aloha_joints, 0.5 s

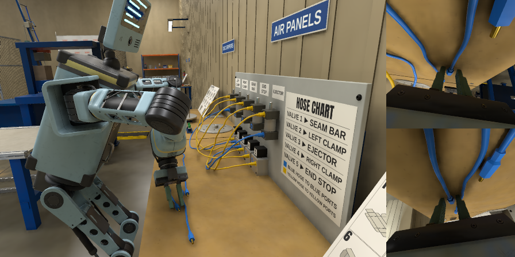R joints 120 40 -137 133 -122 97 -2, 337 -330 16, 15 -63 -76, 97 23 0, 25. L joints 118 29 -133 129 -114 97 3, 345 273 16, 15 62 -77, -97 24 0, 25. Torso joints 422. Base. Camera 331 -1044 466, 10 96 -26, 99 -11 -3
[2.068, 0.498, -2.313, 2.256, -1.990, 1.694, 0.056, 0.23, 2.092, 0.690, -2.389, 2.325, -2.125, 1.692, -0.031, 0.23, 0.422, 0.000, 0.000, 0.000]

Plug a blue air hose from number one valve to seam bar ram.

[2.068, 0.498, -2.313, 2.256, -1.990, 1.695, 0.056, 0.00, 2.092, 0.690, -2.389, 2.325, -2.125, 1.691, -0.031, 0.00, 0.422, 0.000, 0.000, 0.000]
